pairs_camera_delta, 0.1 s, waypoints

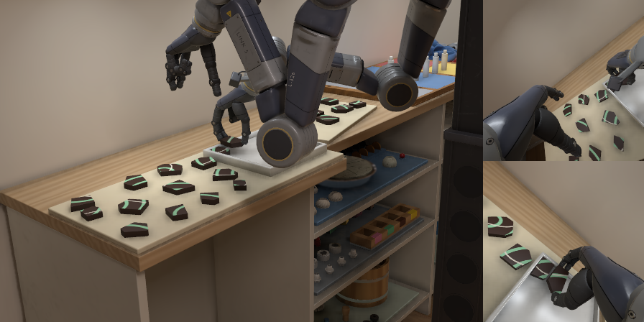R -23 -59 1580, 4 94 34, -79 -18 59, 52, tips 14 11 124, 24 79 125, 6 77 125, -10 43 57, -21 41 52. L -93 -151 1318, 4 94 34, 74 20 -64, 96, tips 15 12 123, 23 -106 124, 6 -106 125, -10 -40 66, -21 -39 60. Base. Camera 532, -4 -94 -34

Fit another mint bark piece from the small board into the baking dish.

R: position x=+0 y=+0 z=+0 rotation rx=-0.4 ry=+0.0 rz=-0.2 grip=-14 thumb thumb_x=+1 thumb_y=+7 thumb_z=+0 index index_x=-1 index_y=-4 index_z=+0 middle middle_x=+0 middle_y=-3 middle_z=+0 ring ring_x=+0 ring_y=+0 ring_z=+0 little little_x=+0 little_y=+0 little_z=+0 | L: position x=+1 y=-1 z=+0 rotation rx=+0.0 ry=+0.0 rz=+0.1 thumb thumb_x=+0 thumb_y=+0 thumb_z=+0 index index_x=+0 index_y=+0 index_z=+0 middle middle_x=+0 middle_y=+0 middle_z=+0 ring ring_x=+0 ring_y=+0 ring_z=+1 little little_x=+1 little_y=+0 little_z=+1 | base forward=+0 left=+0 turn_left=+0.0
